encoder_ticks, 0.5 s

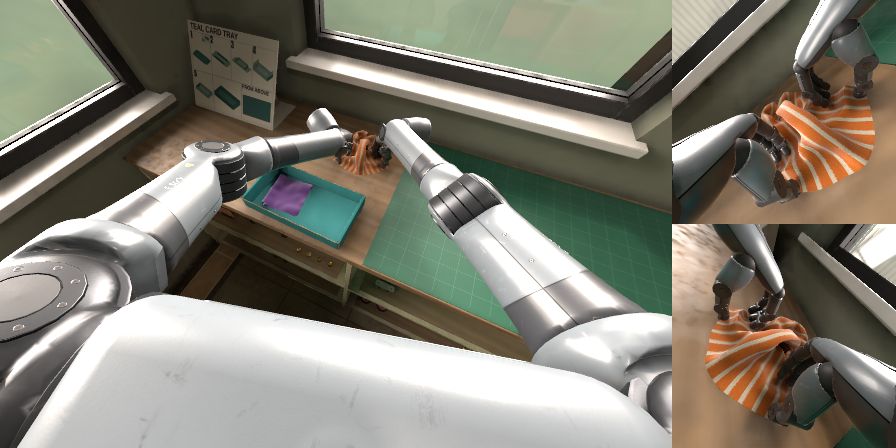R joints 65 2 -35 19 50 -39 -13, 759 -43 817, 1 0 -100, 86 51 1, 35, tips 16 20 124, 26 71 125, 6 71 124, -15 71 121. L joints 64 25 -79 48 61 -33 31, 756 97 817, 1 -1 -100, -95 32 -1, 35, tips 16 -19 124, 26 -70 125, 6 -71 124, -15 -71 121. Torso joints 683. Base. Head 10 60. Camera 113 12 1421, 49 9 -87, 17 -98 0
2792,2072,1645,2259,2618,1604,1905,35,16,20,124,26,71,125,6,71,124,-15,71,121,2779,2334,1145,2597,2743,1677,2398,35,16,-19,124,26,-70,125,6,-71,124,-15,-71,121,683,0,0,2048,2162,2731

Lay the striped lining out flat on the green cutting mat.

2794,2071,1637,2254,2627,1607,1905,17,17,29,123,25,62,125,6,61,124,-14,61,121,2779,2325,1144,2581,2752,1681,2387,16,17,-29,124,24,-59,124,6,-61,124,-14,-61,121,683,0,0,2048,2160,2730
